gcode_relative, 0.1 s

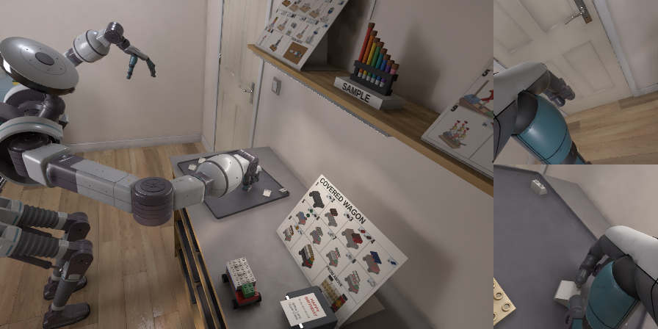R 910 -327 23, 4 3 -100, 84 54 5, 7, tips 24 38 133, 27 77 136, 9 55 81. L 599 481 329, 0 0 -100, -98 -18 0, 119, tips 21 14 152, 30 -130 154, 6 -130 154. Camera 269 -1279 866, 46 71 -53, 87 -47 11

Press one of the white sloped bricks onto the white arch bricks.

T1 G91 G1 X0.0 Y-0.1 Z0.7 A0.0 B0.0 C0.0 S0.0
T1 M100 (middle) 0.0 1.0 -0.4
